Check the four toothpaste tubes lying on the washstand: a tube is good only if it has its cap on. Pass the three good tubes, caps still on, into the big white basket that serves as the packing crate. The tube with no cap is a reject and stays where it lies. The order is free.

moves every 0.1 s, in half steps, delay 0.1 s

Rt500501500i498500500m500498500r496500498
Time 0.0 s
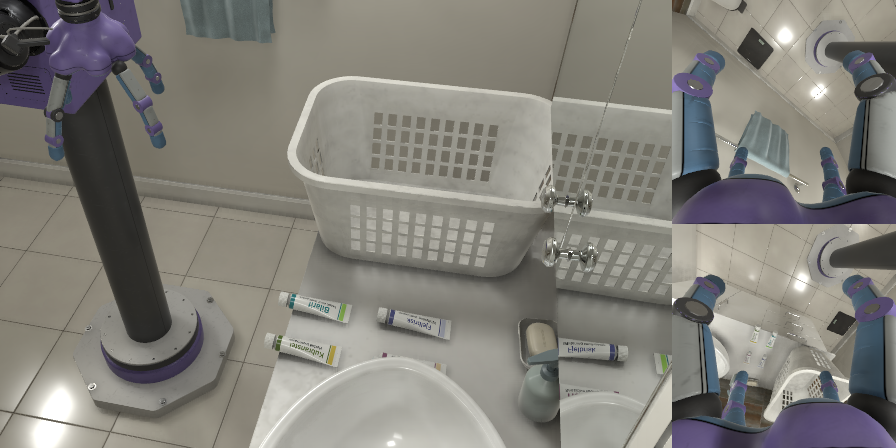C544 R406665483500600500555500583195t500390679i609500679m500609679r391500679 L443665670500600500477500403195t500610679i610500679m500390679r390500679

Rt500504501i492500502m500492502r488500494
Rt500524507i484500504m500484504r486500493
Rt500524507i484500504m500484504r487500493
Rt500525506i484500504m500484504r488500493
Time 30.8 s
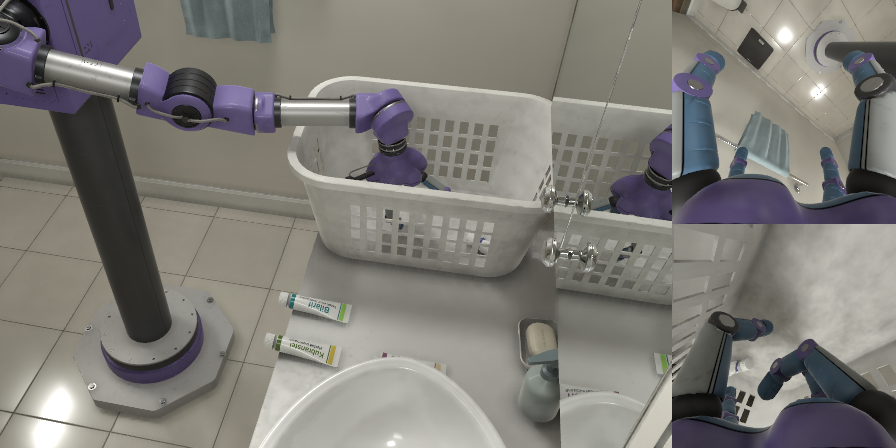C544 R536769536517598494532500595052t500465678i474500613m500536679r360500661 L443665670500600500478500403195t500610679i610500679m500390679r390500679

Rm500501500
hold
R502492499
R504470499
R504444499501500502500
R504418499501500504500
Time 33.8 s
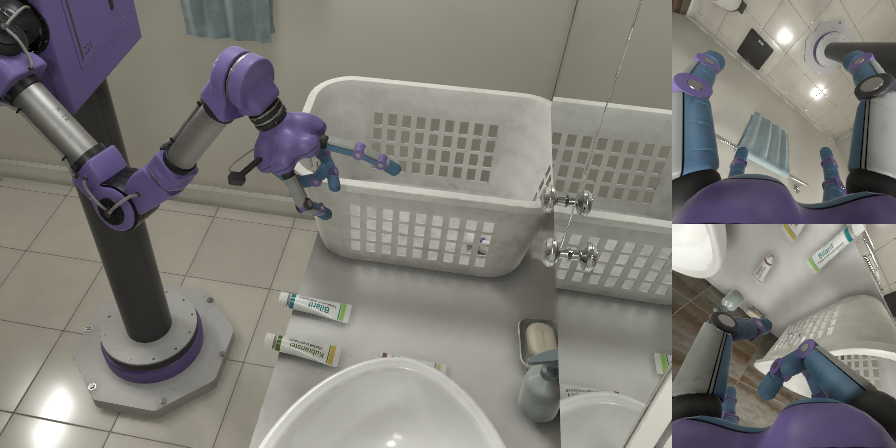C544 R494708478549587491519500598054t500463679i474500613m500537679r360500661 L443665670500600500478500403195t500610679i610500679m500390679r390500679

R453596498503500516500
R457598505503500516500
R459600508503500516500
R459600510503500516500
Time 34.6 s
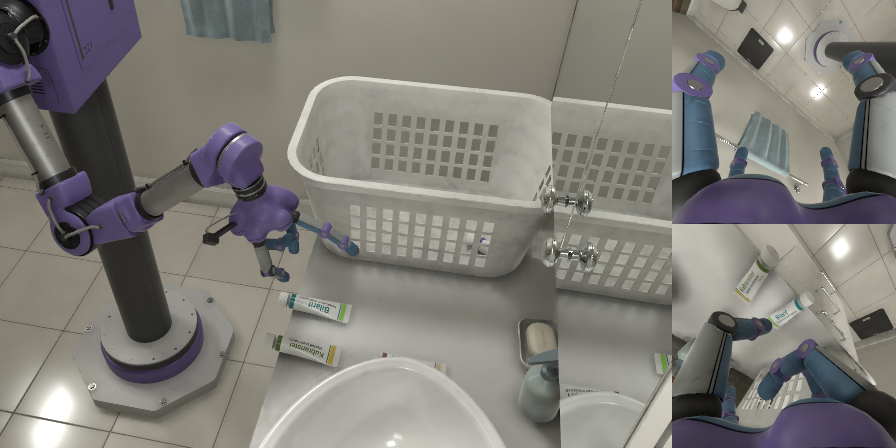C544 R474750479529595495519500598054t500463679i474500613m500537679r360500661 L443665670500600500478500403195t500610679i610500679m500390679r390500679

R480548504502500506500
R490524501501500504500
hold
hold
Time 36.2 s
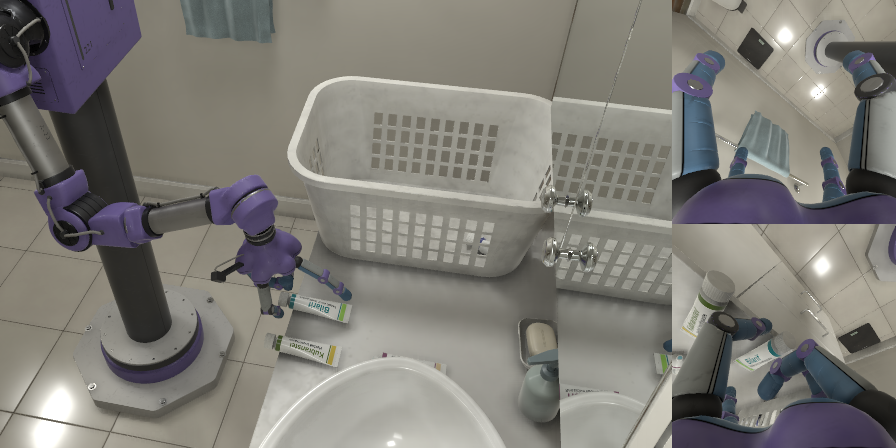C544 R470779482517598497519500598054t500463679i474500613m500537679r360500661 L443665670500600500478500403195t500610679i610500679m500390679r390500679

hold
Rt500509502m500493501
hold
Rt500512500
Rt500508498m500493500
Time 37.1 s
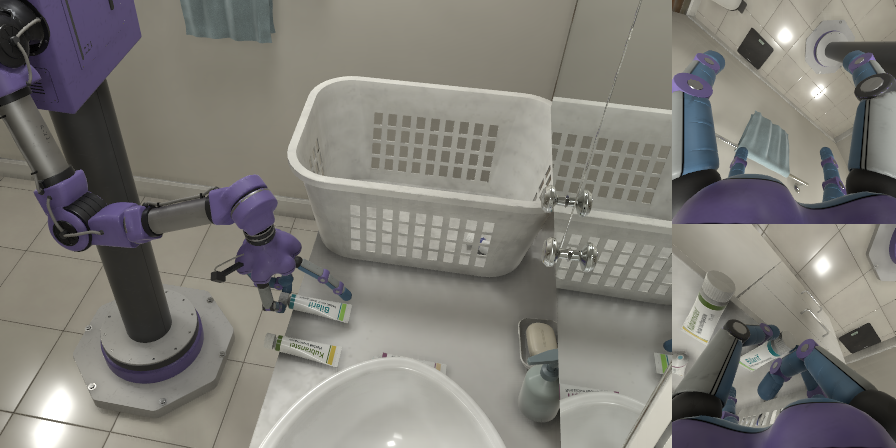C544 R470779482518598497519500598028t500478679i474500613m500526680r360500661 L443665670500600500478500403195t500610679i610500679m500390679r390500679

Rt500506496m500491497
Rt500508495m500489496
Rt500510494m500488495
Rt500511494m500486494
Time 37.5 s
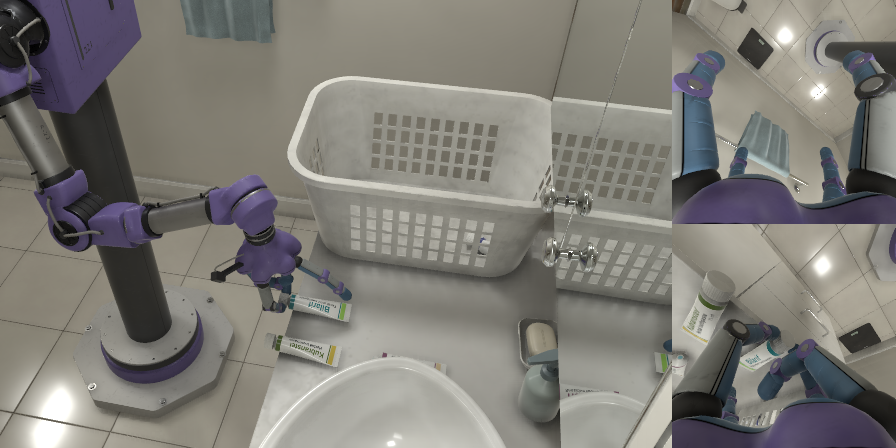C544 R470779482518598497519500598025t500478678i474500613m500523681r360500661 L443665670500600500478500403195t500610679i610500679m500390679r390500679

Rt500512493
R500488500t500513492m499486493
R502466499
R506442498499500496500
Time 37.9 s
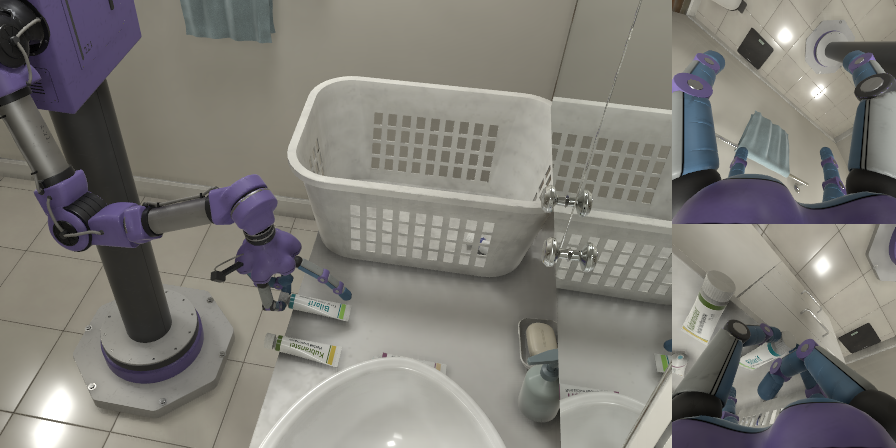C544 R470779482517598497519500598023t500481676i474500613m500524682r360500661 L443665670500600500478500403195t500610679i610500679m500390679r390500679

R512424498
R520416496500500494500
R529414493500500494500
R537418491498500492500
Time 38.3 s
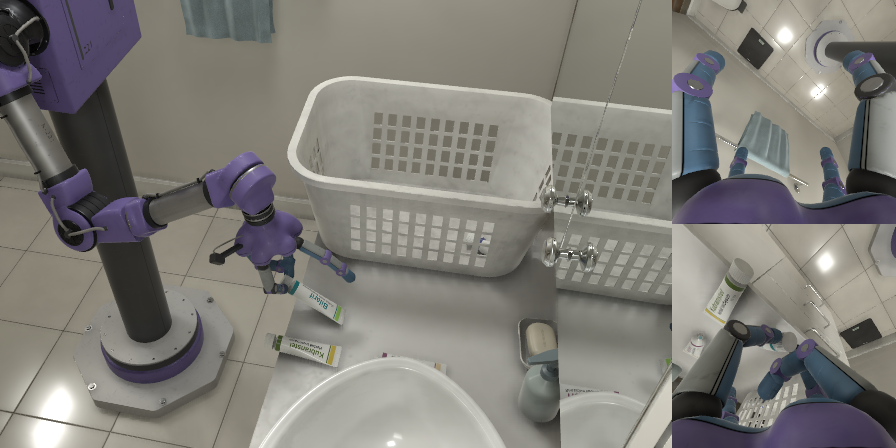C544 R473764481521598496519500598023t500483675i474500613m500525682r360500661 L443665670500600500478500403195t500610679i610500679m500390679r390500679

R549418489496500489500
R557422487497500484500
R562426485497500484500
R560438486498500486500
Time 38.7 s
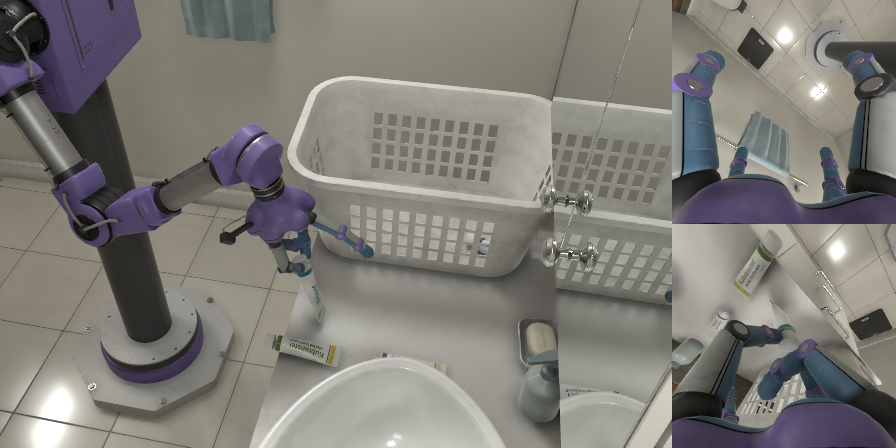C544 R483747479529596495519500598022t500484674i474500613m500525682r360500661 L443665670500600500478500403195t500610679i610500679m500390679r390500679

R551454489496500489500
R533472492497500490500
R514486498
hold
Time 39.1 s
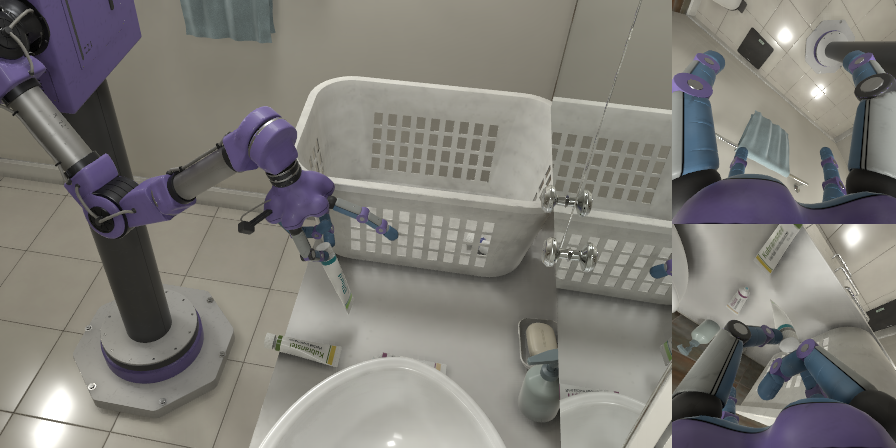C544 R494737476536593493519500598022t500484674i474500613m500525682r360500661 L443665670500600500478500403195t500610679i610500679m500390679r390500679

hold
R500500500
hold
hold
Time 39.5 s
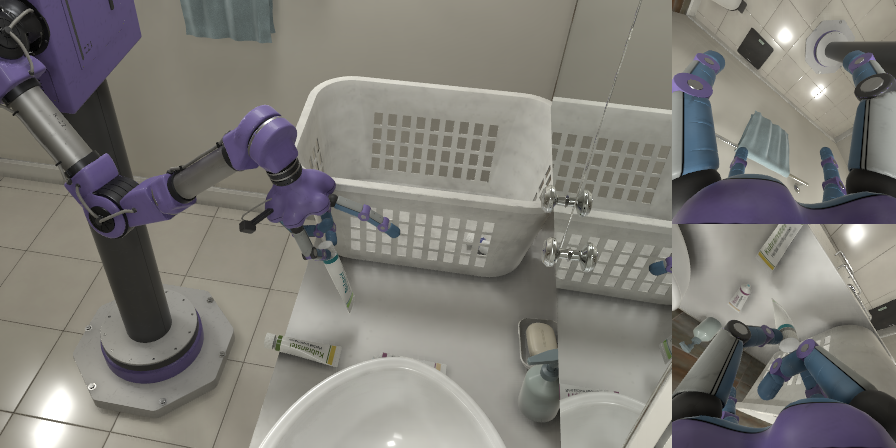C544 R494736476537593493519500598022t500484674i474500613m500525682r360500661 L443665670500600500478500403195t500610679i610500679m500390679r390500679

hold
R506476500499500498500
R515448500499500496500
R521418500498500494500
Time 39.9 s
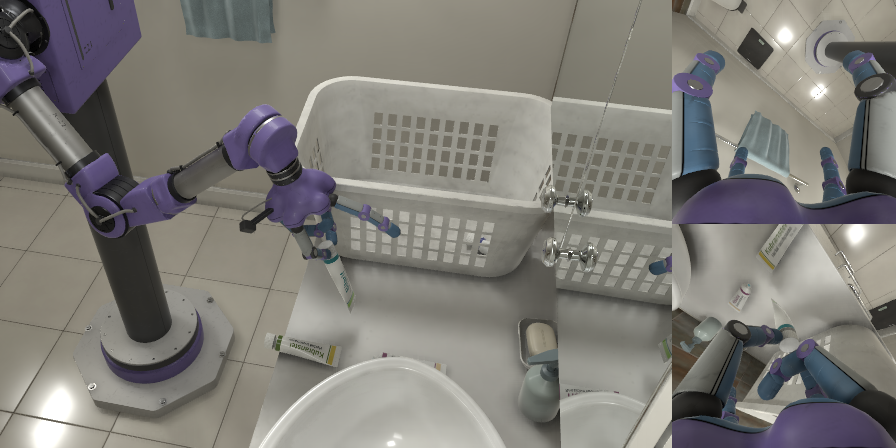C544 R495734476537593493519500598022t500484674i474500613m500525682r360500661 L443665670500600500478500403195t500610679i610500679m500390679r390500679

R525402501500500492500
R527392500500500492500
R527390500498500492500
R530390501498500492500
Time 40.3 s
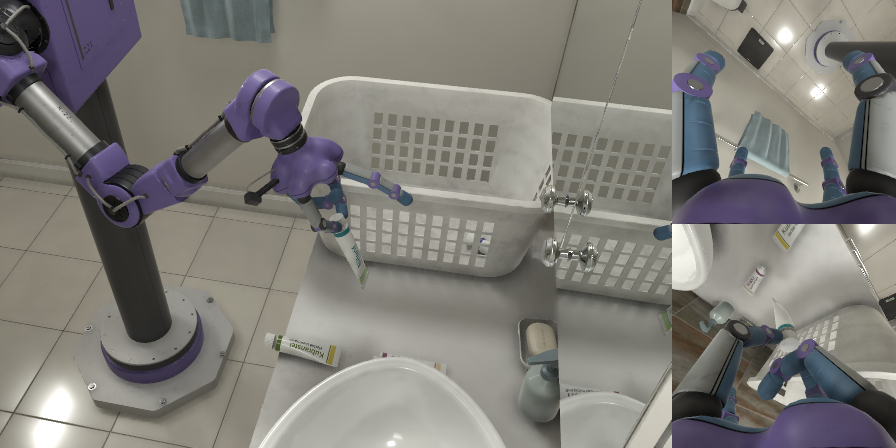C544 R500715476542590493519499598022t500484674i474500613m500525682r360500661 L443665670500600500478500403195t500610679i610500679m500390679r390500679

R531390505497500490500
R536394516497500490500
R540400528496500489500
R545410545499500490500
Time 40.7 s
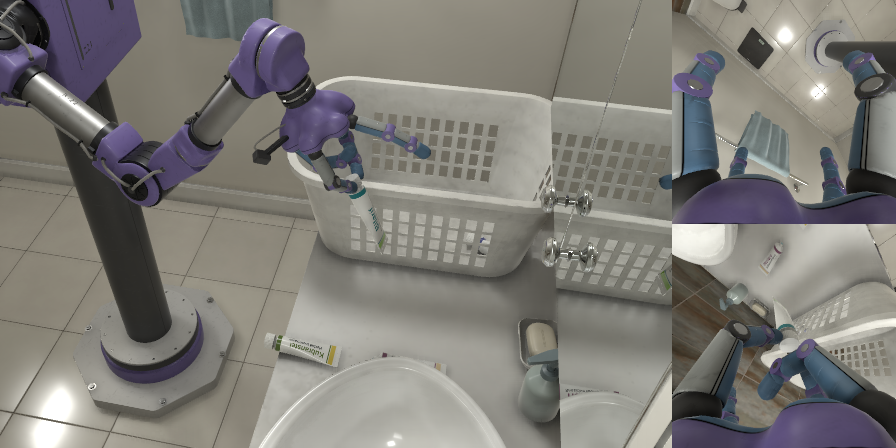C544 R507692478547588491519500598022t500484674i474500613m500525682r360500661 L443665670500600500478500403195t500610679i610500679m500390679r390500679

R549422558499500490500
R554438574498500492500
R555454586498498494500
R554472594498498494500
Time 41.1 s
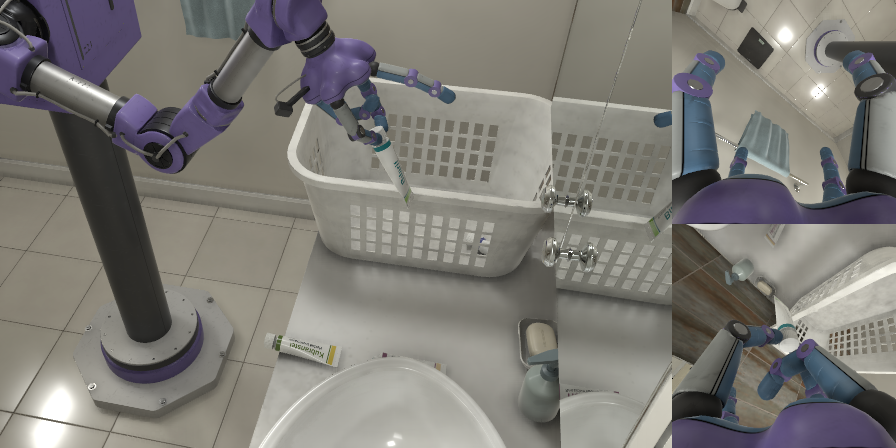C544 R518675489552585490518500598022t500484674i474500613m500525682r360500661 L443665670500600501478500403195t500610679i610500679m500390679r390500679

R553486599
R554494601498498494500
R554500601
R553508599498498494500
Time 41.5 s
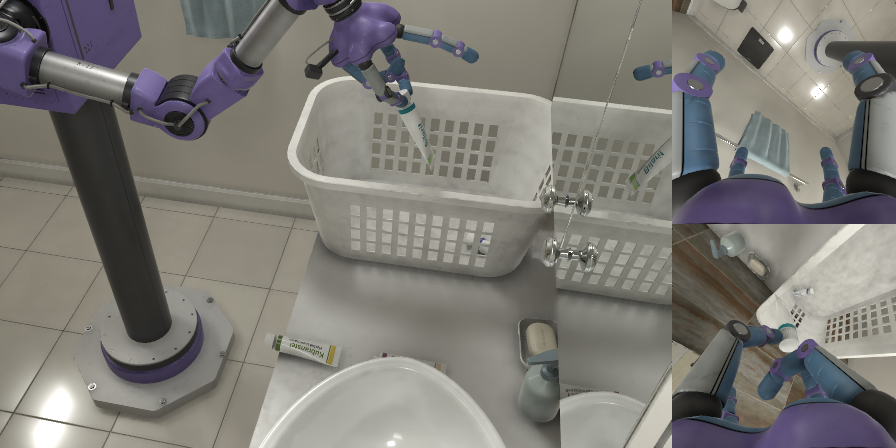C544 R530671510554583491517500599022t500484674i474500613m500525682r360500661 L443665670500600501478501403195t500610679i610500679m500390679r390500679

R554520596
R557534589500498494500
R556548581
R556568567
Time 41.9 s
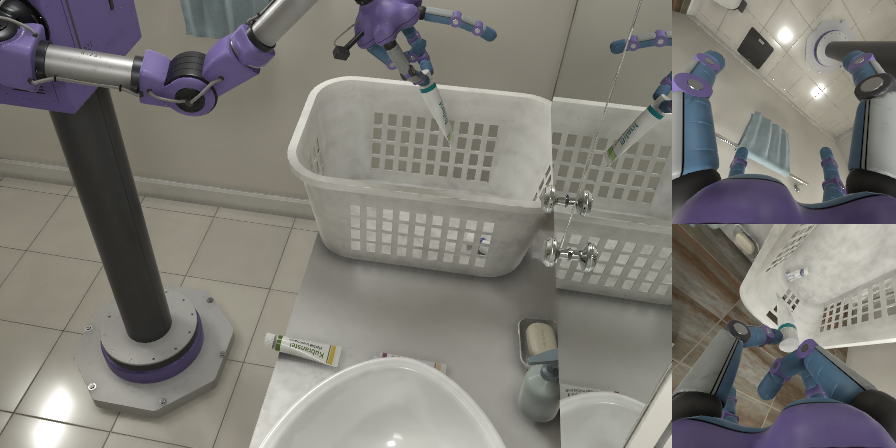C544 R541674530556582491516500599022t500484674i474500613m500525682r360500661 L443665670500600500478500403195t500610679i610500679m500390679r390500679

R554582555500500500500
R548596535501500502500
R541604519501500502500
R538610507501500502500
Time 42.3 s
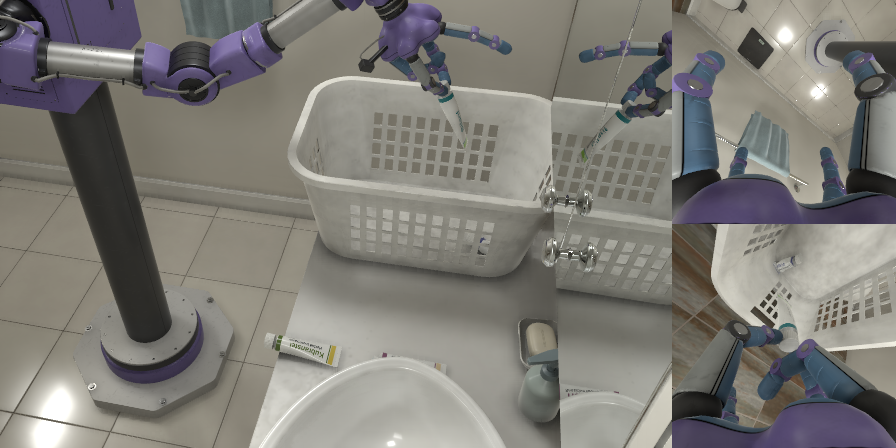C544 R553691542556583491516500599022t500484674i474500613m500525682r360500661 L443665670500600500478500403195t500610679i610500679m500390679r390500679

R536612502501500502500
R533612498502500501500
R529610498502500501500
R522604497
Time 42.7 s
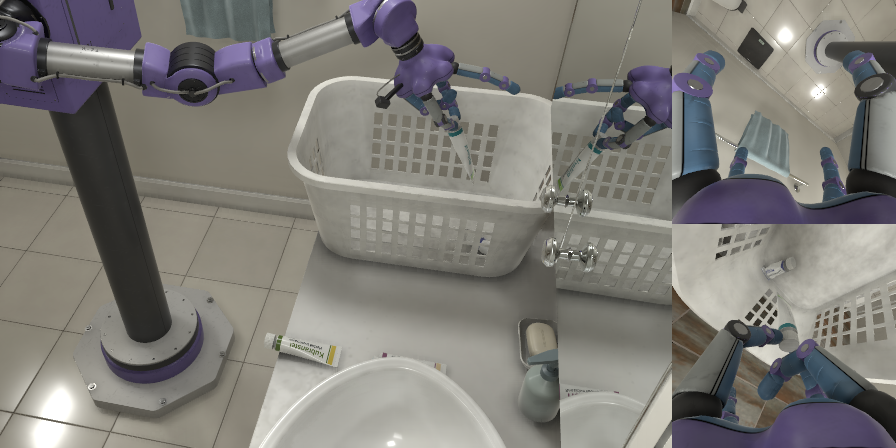C544 R560714544553584491516500599022t500484674i474500613m500525682r360500661 L443665670500600500478500403195t500610679i610500679m500390679r390500679

R516598499
R511596496500500494500
R505594496
R489584497501500502500
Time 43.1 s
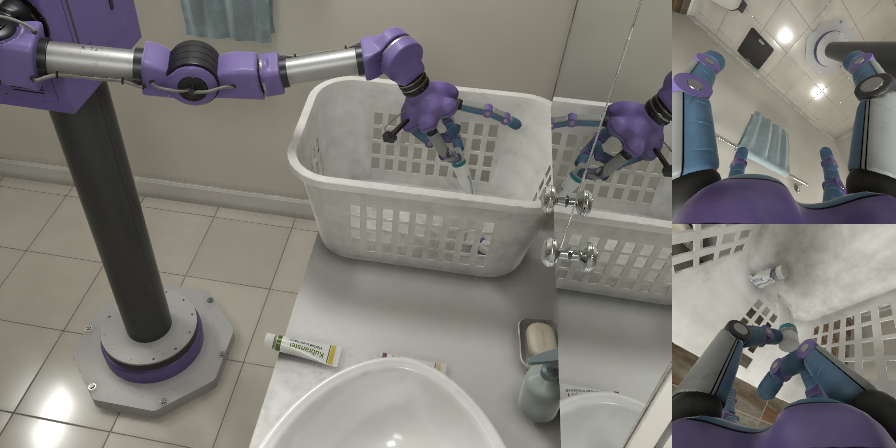C544 R564734544554584491516500599022t500484674i474500613m500525682r360500661 L443665670500600500478500403195t500610679i610500679m500390679r390500679

R473564502502500512500
R461540503504500520500
R456522505505500524500
R452514506504500528500
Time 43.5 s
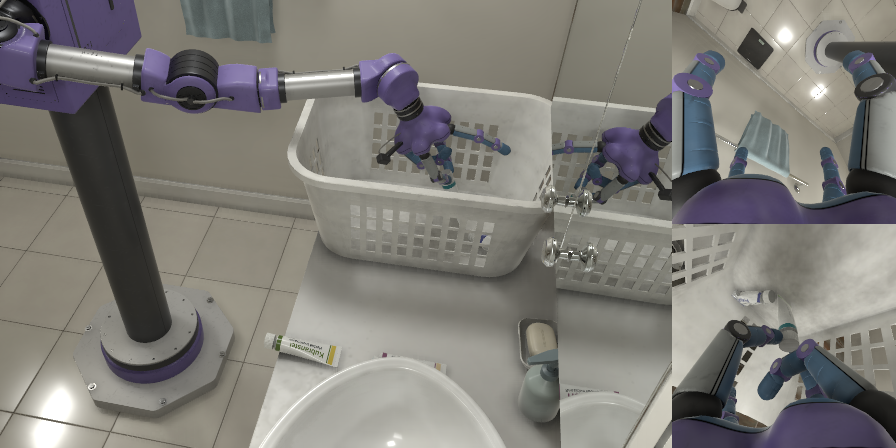C544 R559748545547588493515500599022t500484674i474500613m500525682r360500661 L443665670500600500478500403195t500610679i610500679m500390679r390500679

R446518508505500530500
R442524507505500530500
R439536506504500528500
R439544506504500528500
